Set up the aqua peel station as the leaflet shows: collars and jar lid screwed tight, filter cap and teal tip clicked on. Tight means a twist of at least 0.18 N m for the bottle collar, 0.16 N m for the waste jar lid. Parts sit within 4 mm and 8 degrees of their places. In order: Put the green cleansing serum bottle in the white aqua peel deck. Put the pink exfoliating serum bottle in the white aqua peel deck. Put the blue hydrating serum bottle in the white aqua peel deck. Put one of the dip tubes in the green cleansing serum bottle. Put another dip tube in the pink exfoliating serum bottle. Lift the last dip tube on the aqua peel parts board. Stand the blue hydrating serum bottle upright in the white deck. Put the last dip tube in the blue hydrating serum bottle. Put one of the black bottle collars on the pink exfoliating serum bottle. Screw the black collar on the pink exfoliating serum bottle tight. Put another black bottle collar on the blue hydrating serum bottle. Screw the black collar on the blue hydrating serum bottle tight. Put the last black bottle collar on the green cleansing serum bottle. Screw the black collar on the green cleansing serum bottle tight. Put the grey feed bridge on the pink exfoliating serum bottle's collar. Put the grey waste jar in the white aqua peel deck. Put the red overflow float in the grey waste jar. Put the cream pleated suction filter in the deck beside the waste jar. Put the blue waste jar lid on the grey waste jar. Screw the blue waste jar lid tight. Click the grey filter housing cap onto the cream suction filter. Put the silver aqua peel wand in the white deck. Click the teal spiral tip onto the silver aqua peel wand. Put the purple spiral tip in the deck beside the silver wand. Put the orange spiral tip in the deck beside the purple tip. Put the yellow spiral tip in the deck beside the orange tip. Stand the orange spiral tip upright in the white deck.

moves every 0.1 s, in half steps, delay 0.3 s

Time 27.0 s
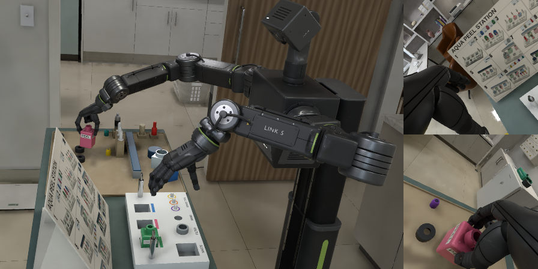C523 R417684657501600500401501516038t512513605i520564605m505564605r492536547l482535543e499625699 L498637494500600500597500523080t513510603i518411604m503410605r489410602l476412586e592600475

R560490384499488499500e473496462
R561490385500488497500
R561488385500488497500
R563490387500488497500t503528492i499486497m500486496e468492441
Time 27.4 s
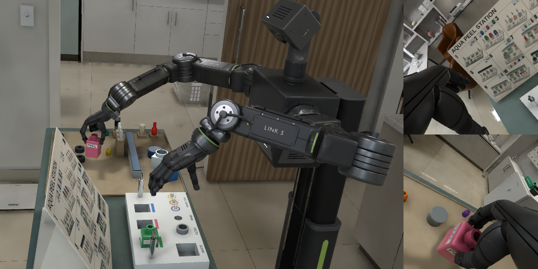C523 R427683637501600500400501509038t512513605i520564605m505564605r492536547l482535543e495625694 L498637494500600500597500523080t513510603i518411604m503410605r489410602l476412586e592600475

R563492387499488499500e464470429
R564492388499488499500e465448419 Le497496500
R564490391499488499500e468434408
R564488391500488500500e473440405
